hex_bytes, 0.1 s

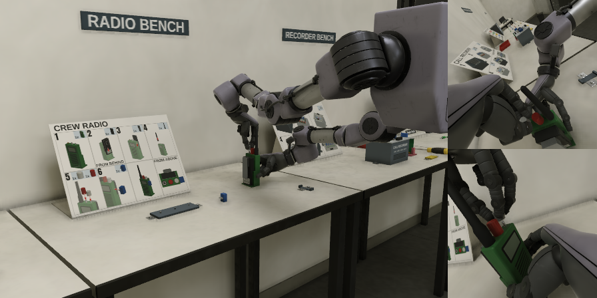R 106 386 1522, -70 50 -51, -59 -1 81, 54, tips 15 13 124, 24 82 125, 5 81 125, -12 43 55, -28 40 51. L 94 280 1537, 3 100 -1, -70 1 -72, 6, tips 15 -34 124, 21 -54 125, 5 -57 125, -12 -42 56, -28 -39 51. Base. Camera 1229, 0 19 98, 100 1 0

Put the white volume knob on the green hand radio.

8008008008008008009838008008008008008008008008008008008008008008007FB7FE812800800800FFF800800800800800800800800800800800800800800800800800800
